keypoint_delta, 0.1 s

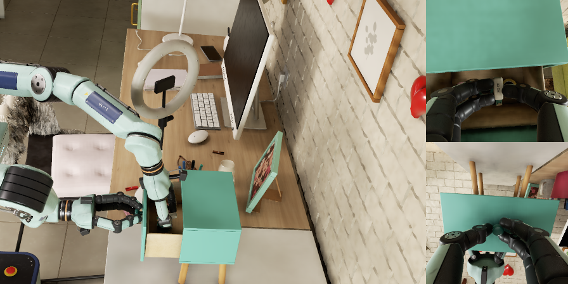R -80 1159 1228, 100 0 7, -7 0 100, 10, tips 0 -19 176, 15 14 178, -15 14 178. L 17 1141 1210, 31 95 2, 7 -1 -100, 13, tips 0 20 158, 15 -15 160, -15 -15 159. Camera 2082, 7 58 81, 99 -13 0

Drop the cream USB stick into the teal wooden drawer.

R500500500499500510501500490t500514495i500489496m500489496 L500500500499501513501500487t500499500i500502500m500501500
